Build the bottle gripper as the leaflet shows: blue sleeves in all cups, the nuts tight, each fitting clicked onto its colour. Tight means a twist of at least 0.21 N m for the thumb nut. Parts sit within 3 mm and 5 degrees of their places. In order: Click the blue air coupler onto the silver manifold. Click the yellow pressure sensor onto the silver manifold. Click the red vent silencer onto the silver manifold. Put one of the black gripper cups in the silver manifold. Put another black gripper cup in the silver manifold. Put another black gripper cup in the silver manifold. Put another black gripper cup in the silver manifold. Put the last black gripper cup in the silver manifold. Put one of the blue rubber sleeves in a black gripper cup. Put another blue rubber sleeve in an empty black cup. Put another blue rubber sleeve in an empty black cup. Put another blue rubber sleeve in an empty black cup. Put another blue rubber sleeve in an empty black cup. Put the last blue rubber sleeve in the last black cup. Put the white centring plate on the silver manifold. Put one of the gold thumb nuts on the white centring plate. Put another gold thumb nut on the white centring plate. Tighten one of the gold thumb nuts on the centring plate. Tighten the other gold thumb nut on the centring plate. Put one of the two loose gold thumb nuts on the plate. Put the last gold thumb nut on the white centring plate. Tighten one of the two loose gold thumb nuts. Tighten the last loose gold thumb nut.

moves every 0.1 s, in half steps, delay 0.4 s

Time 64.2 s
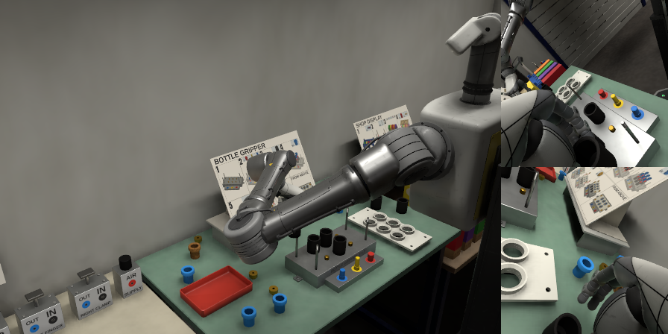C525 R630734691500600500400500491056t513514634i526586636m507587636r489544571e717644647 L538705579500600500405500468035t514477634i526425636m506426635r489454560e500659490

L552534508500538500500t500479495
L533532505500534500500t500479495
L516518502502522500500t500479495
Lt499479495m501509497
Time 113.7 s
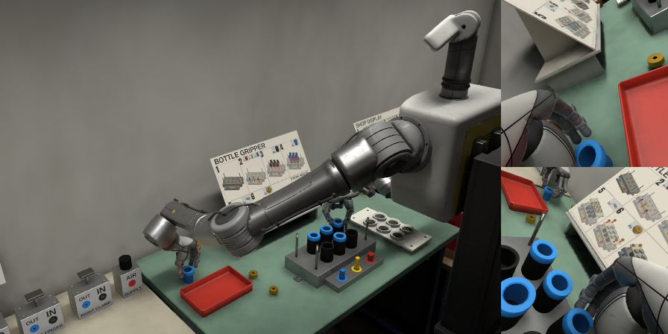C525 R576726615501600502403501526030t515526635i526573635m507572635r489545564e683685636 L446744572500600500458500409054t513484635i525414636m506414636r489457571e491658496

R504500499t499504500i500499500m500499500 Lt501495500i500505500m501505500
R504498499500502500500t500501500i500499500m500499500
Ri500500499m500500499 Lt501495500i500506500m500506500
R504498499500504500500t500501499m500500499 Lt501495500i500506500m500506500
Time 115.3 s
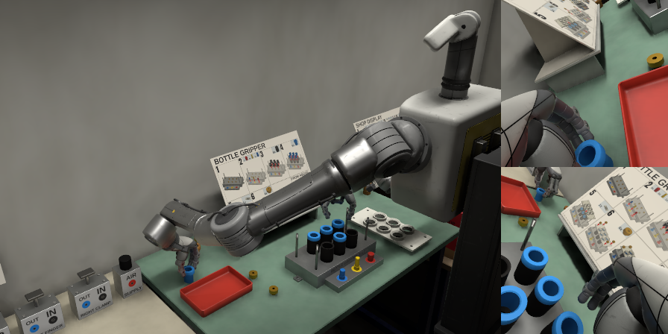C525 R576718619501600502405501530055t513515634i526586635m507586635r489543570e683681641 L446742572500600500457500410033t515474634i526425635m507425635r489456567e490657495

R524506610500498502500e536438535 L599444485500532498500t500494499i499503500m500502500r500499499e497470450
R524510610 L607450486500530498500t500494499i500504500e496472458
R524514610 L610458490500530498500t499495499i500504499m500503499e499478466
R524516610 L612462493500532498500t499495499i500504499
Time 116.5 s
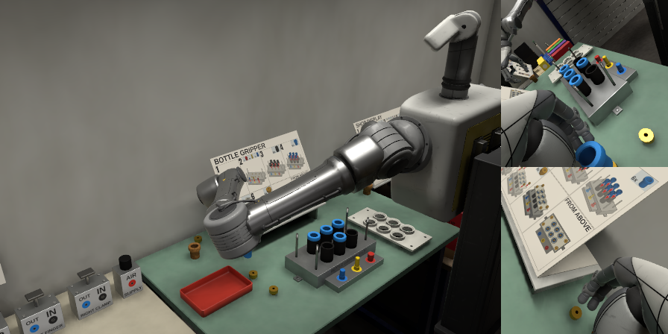C525 R590721688501600500404501527054t513516634i526586635m507586635r489543571e697648661 L501715568499600500411499454030t515473634i526427635m507427635r489455564e488646476

R523526604 L613490524500530498500t498495499
R521526602502498500500 L611492528500530498500t498495499
R519524586 L610496530500532498500t498495499
R513522563 L604500533500532498500t498495499
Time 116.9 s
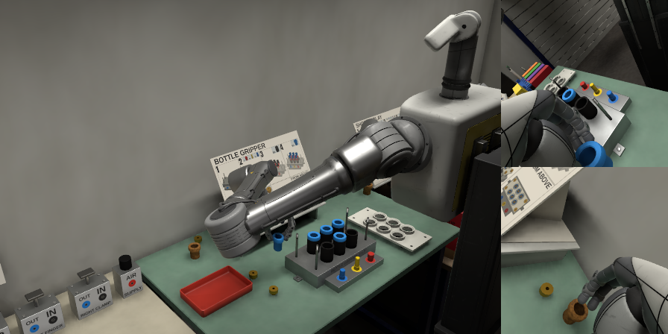C525 R595726712500600500404500527054t513516634i526586635m507586635r489543571e689644665 L526712572499600500403499476030t515473634i526427635m507427635r489455564e489652485

R509514535500500500500 L590504531502530498500t498495499
L571508526502530498500t498495499
R502496498 L543508514500522500500t497495499
L517502504t497495499
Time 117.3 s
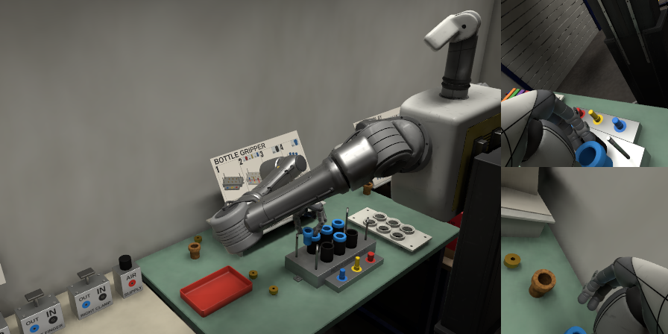C525 R599732732500600500403500526054t513516634i526586635m507586635r489543571e675647667 L550711578500600499400500499030t515473634i526427635m507427635r489455564e492660504

Lt497495499
Lt497495499
Lt497495499
Lt497495499
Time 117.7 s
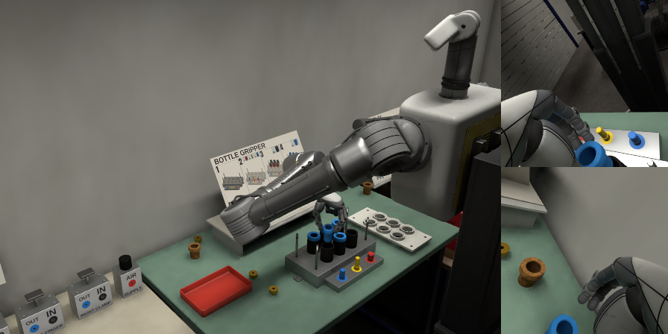C525 R600734736499600500403500526054t513516634i526586635m507586635r489543571e672648667 L562713584499600499402499518030t515473634i526427635m507427635r489455564e496664516

R499496496 Lt497495499
R497496494 L497500496t497495499
Lt497495499m501501500
Lt497495499
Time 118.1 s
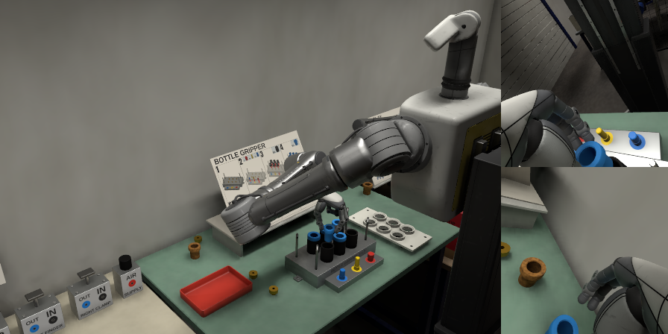C525 R599734736500600500403500526054t513516634i526586635m507586635r489543571e672648667 L562713583500600500402500517030t515474634i526427635m507427635r489455564e496664516

Lt497495499
Lt497494499i499504499m500502500
R501502496 L502502498t497494499
R501516494 L502512498t497494499
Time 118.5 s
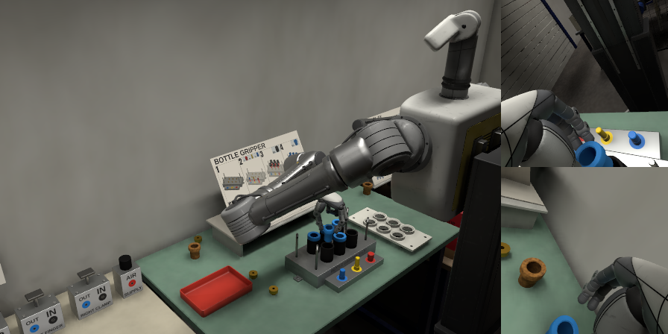C525 R599734735500600500403500526054t513516634i526586635m507586635r489543571e672648667 L562713583500600500402500517030t515474634i526427635m507427635r489455564e495664516

R499530492 L500518498502500500500t497494498
R499536492 L500516498t497494498
R499534492 L500512498t497495498
R499526496 L499514496t497495499
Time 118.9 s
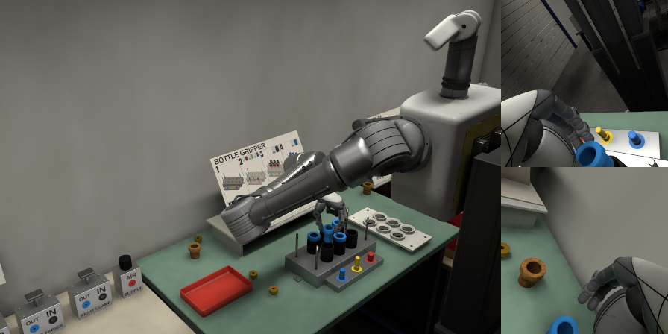C525 R599735735500600500403500526054t513516634i526586635m507586635r489543571e671649666 L562714584500600500402500517030t515473634i525427635m507427635r489455564e496664516

R499516496 L499520496t497495499
L502526498t497495499
L502528498t497494499
L501526496t497494499
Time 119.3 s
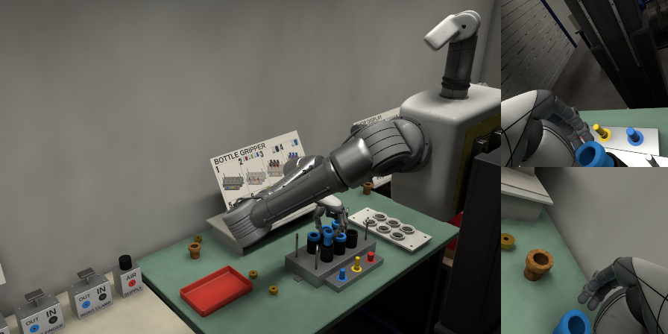C525 R599742735500600500403500526054t513516634i526586635m507586635r489543571e666654664 L562717584500600500402500517029t515473634i525427635m507427635r489455564e497666515

R501496496 L499522496t497494499
L500518498t497495499
L500512498t497495499
Lt497495499
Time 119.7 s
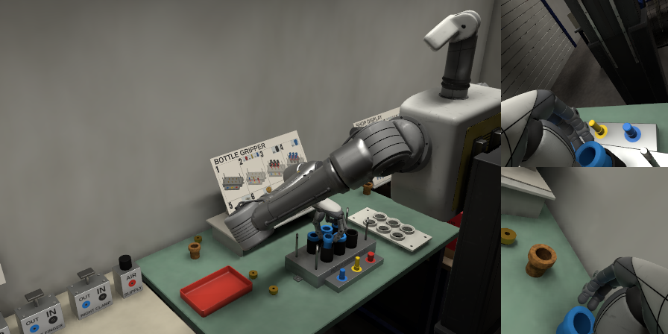C525 R599744735500600500403500526054t513516634i526586635m507586635r489543571e665654664 L562723584500600500402500517029t515473634i525428635m507427635r489455564e499668514

Lt498494499
Lt498494499i500503500
Lt498493499
Lt498493499
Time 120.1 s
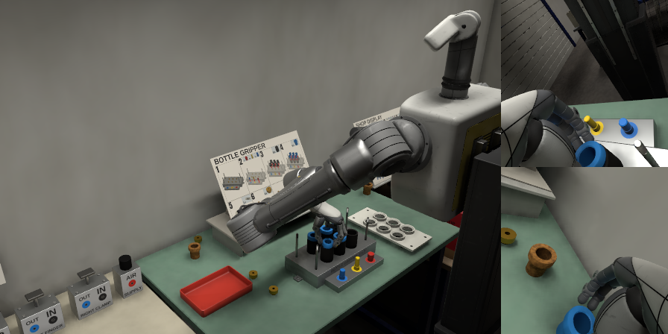C525 R599744735500600500403500526054t513516634i526586635m507586635r489543571e665654664 L562727584500600500402500517030t515474634i525427635m507428635r489455564e499669514

Lt498493499
L500502498t498492499
Lt498491498
Lt498491498
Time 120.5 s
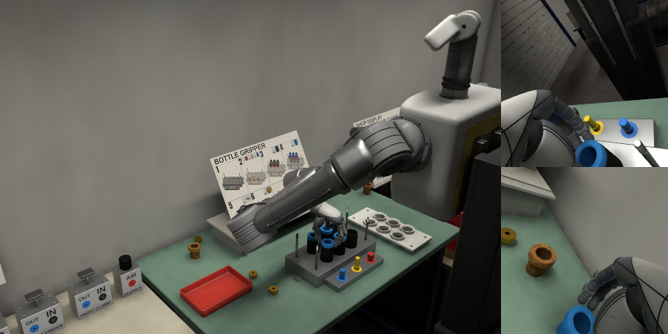C525 R599744735500600500403500526054t513516634i526586635m507586635r489543571e665654664 L562727584500600500402500517033t514476634i526427636m507427635r489455564e499669514

Lt498490498
R499494496 Lt498490498
Lt498491499i499505499m500503499
Rt501504500i500496500m500496500 Lt499496499i500502499m500501499
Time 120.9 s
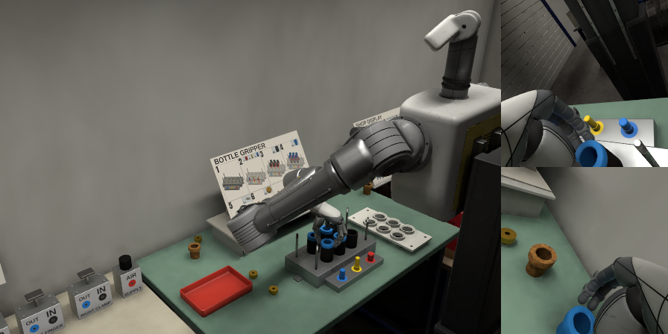C525 R599744735500600500403500526054t513516634i526586635m507586635r489543571e665654664 L562727584500600500402500517035t514477635i526426636m507426636r489455564e499669514

Ri500495500 L499500496500502500500t500499500i500501500m500501500
Rt501504500i500495500m500495500 L500500498500504500500t500501500i500499500m500499500
Rt501504500i500495500m500496500
Ri500495500m500496500 L500498498500502500500t500501500i500499500m500499500
